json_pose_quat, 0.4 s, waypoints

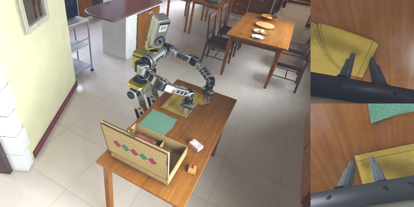R 484 -163 31, 0 0 -100, -100 0 0, 34. L 556 138 30, 0 0 -100, 91 -42 0, 34. Base. Camera 934 -1698 1287, -35 72 -60, 87 49 8
{"right": {"position": [0.484, -0.163, 0.031], "rotation": [0.001, 0.708, -0.707, 0.000], "gripper": 0.034}, "left": {"position": [0.556, 0.138, 0.030], "rotation": [0.001, -0.842, -0.539, 0.000], "gripper": 0.034}, "base": [0.000, 0.000, 0.000]}

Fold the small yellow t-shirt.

{"right": {"position": [0.484, -0.163, 0.016], "rotation": [0.000, 0.707, -0.707, 0.001]}, "left": {"position": [0.556, 0.138, 0.016]}}
